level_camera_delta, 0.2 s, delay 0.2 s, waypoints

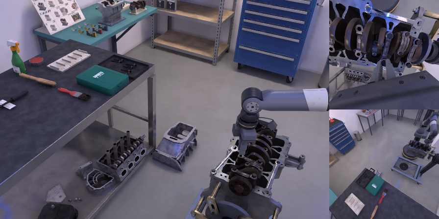R 301 832 879, 0 100 0, 2 0 -100, 13. Base. Camera 1864, 1 60 80, 100 -2 0

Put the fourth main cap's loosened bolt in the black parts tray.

R502498500500403500487 B500500500
